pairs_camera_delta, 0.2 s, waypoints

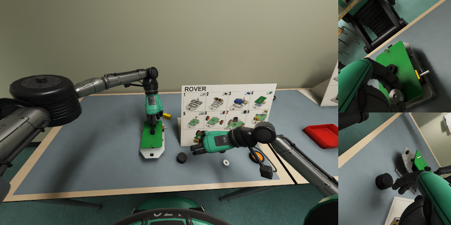R 152 161 476, -7 46 89, -99 3 -10, 80, tips 15 -1 124, 24 94 125, 6 94 126, -10 40 66, -21 39 60. L -83 40 568, 2 67 74, -15 -73 67, 18, tips 16 -30 124, 24 -62 125, 6 -64 125, -10 -43 56, -22 -42 51. Base. Head -2 42. Camera 1341, 0 -68 -73

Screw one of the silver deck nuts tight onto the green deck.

R: position x=+0 y=+0 z=+0 rotation rx=+0.0 ry=-0.1 rz=+0.1 thumb thumb_x=+0 thumb_y=+0 thumb_z=+0 index index_x=+0 index_y=+0 index_z=+0 middle middle_x=+0 middle_y=+0 middle_z=+0 ring ring_x=+0 ring_y=+0 ring_z=-1 little little_x=+0 little_y=+0 little_z=+0 | L: position x=+2 y=+1 z=+0 rotation rx=-0.3 ry=+13.3 rz=+15.1 grip=-15 thumb thumb_x=-2 thumb_y=-12 thumb_z=-4 index index_x=+0 index_y=+5 index_z=-1 middle middle_x=+0 middle_y=+4 middle_z=-1 ring ring_x=+0 ring_y=+0 ring_z=+0 little little_x=+1 little_y=+0 little_z=+0 | base forward=+0 left=+0 turn_left=+0.0
